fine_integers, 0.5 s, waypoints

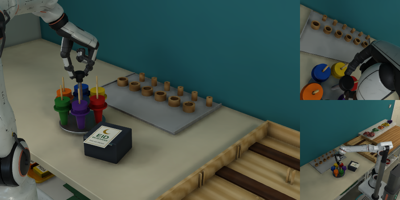R 496 230 205, -9 4 -100, 93 -35 -9, 16, tips 10 39 175, 30 92 177, 9 62 90, -14 59 80, -32 59 73. Base. Camera -350 -895 779, 66 61 -44, 68 -73 0
49566,22986,20484,-25177,-17429,790,1646,993,3925,17481,2976,9207,17741,930,6195,9009,-1389,5860,8014,-3160,5857,7299,0,0,0

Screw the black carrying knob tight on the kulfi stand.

49501,22998,20443,-25198,-17345,879,3305,1902,2952,17682,2476,10595,17841,928,6212,9987,-1386,5727,8859,-3067,5642,7813,3,9,-2
